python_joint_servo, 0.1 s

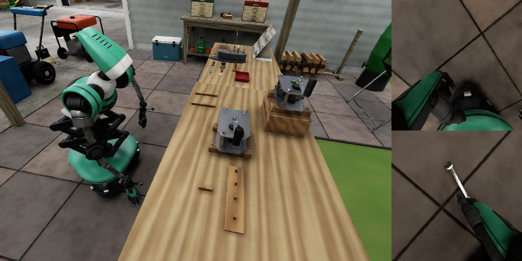R joints 35 15 -47 33 51 -20 87, 354 -165 76, 3 73 -68, 13 -68 -73, 28, tips 55 104 74, 27 141 101, 4 153 102, -17 145 97, -40 123 85. L joints -20 68 -21 85 124 -27 40, 179 376 271, 0 -88 -47, 0 -47 88, 21, tips 17 -22 107, 17 -72 108, 6 -44 74, -10 -40 66, -22 -39 59. Torso joints 5. Base. Camera 902 -1011 1447, -11 78 -62, 98 18 5
right.servo_j([0.606, 0.257, -0.820, 0.581, 0.882, -0.349, 1.520])
right.gripper.move(0.028)
right.move_thumb(0.055, 0.104, 0.074)
right.move_index(0.027, 0.141, 0.101)
right.move_middle(0.004, 0.153, 0.102)
right.move_ring(-0.017, 0.145, 0.097)
right.move_little(-0.040, 0.123, 0.085)
left.servo_j([-0.357, 1.183, -0.370, 1.480, 2.164, -0.475, 0.692])
left.gripper.move(0.021)
left.move_thumb(0.017, -0.022, 0.107)
left.move_index(0.017, -0.072, 0.108)
left.move_middle(0.006, -0.044, 0.074)
left.move_ring(-0.010, -0.040, 0.066)
left.move_little(-0.022, -0.039, 0.059)
torso.move(0.005)
base.move(0.000, 0.000, 0.000)

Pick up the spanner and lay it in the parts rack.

right.servo_j([0.608, 0.255, -0.820, 0.574, 0.901, -0.347, 1.500])
right.gripper.move(0.027)
right.move_index(0.027, 0.143, 0.097)
right.move_middle(0.005, 0.151, 0.104)
left.servo_j([-0.364, 1.189, -0.369, 1.488, 2.166, -0.469, 0.695])
left.move_index(0.016, -0.072, 0.108)
left.move_little(-0.021, -0.039, 0.059)
base.move(0.003, 0.040, 0.000)
